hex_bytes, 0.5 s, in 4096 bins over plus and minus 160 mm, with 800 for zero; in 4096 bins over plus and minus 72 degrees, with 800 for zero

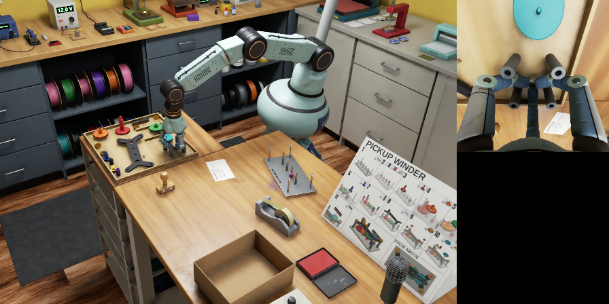R -200 1000 1498, 0 100 0, 100 0 5, 10, tips 0 -15 132, 11 6 132, -10 6 133. Base. Camera 1824, 0 56 83, 100 -1 0

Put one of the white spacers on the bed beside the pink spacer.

80080C6EB800800800FFF800800800800800800800800800800800800
